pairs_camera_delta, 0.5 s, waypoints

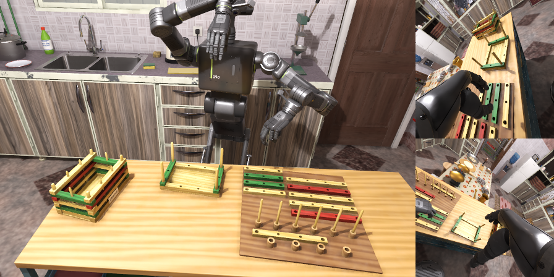R 57 -335 1091, -1 84 54, -26 52 -82, 96, tips 15 -12 123, 21 106 124, 4 106 125, -13 107 122, -28 104 102. L 262 10 1168, -4 85 52, 89 -21 41, 33, tips 15 -22 125, 23 -71 125, 6 -71 125, -10 -40 66, -21 -39 59. Base. Camera 806, 2 -84 -54

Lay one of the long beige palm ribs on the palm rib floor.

R: position x=+1 y=+0 z=+0 thumb thumb_x=+0 thumb_y=+0 thumb_z=+0 | L: position x=+117 y=+86 z=+0 rotation rx=-1.0 ry=-28.8 rz=-16.5 grip=-4 thumb thumb_x=+0 thumb_y=-2 thumb_z=+0 index index_x=+0 index_y=+2 index_z=+0 middle middle_x=+0 middle_y=+2 middle_z=+0 little little_x=+0 little_y=+0 little_z=+0
